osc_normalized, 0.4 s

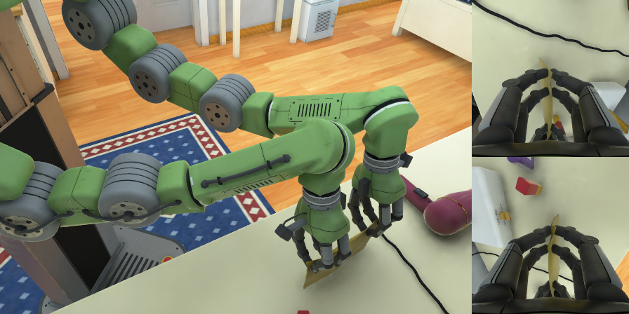R 643 -68 104, 19 -16 -97, -75 62 -25, 0, tips 18 -3 147, 18 10 146, -18 7 147, -18 -9 147. L 735 45 104, 19 -15 -97, 75 -61 24, 0, tips 18 4 147, 18 -10 146, -18 -7 147, -18 7 147. Camera 582 -421 694, -21 68 -70, 95 30 1

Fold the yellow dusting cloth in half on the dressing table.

[-0.097, 0.076, -0.123, -0.053, -0.062, -0.002, 0.99, 0.000, 0.000, 0.000, 0.000, 0.000, 0.000, 0.000, 0.000, 0.000, 0.000, 0.000, 0.000, -0.090, 0.075, -0.126, -0.058, -0.062, 0.000, 1.00, 0.000, 0.000, 0.000, 0.000, 0.000, 0.000, 0.000, 0.000, 0.000, 0.000, 0.000, 0.000]
